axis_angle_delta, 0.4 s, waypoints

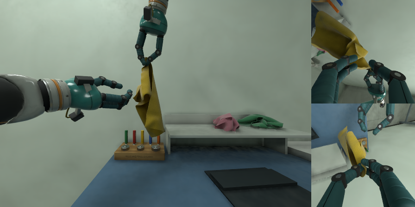R 577 35 1262, 37 25 -89, 7 95 30, 0, tips 0 -4 146, 12 3 147, -12 4 147. L 527 106 1148, 85 -51 16, 28 68 67, 26, tips 0 22 146, 12 -21 147, -12 -21 147. Base. Head 0 0. Camera 198 0 1106, 100 0 0, 0 -100 0

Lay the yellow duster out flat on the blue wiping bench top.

right position: 0.0 0.0 0.0; thumb: 0.0 1.6 -0.8; index: 0.0 -1.3 -0.6; middle: 0.0 -1.3 -0.6
left position: 0.4 -0.3 -0.5; rotation: -0.58 0.44 -0.68 6.4; gripper: 1.9; thumb: 0.0 -0.5 -0.1; index: 0.0 0.4 -0.1; middle: 0.0 0.4 -0.1
base: 0.0 0.0 0.0
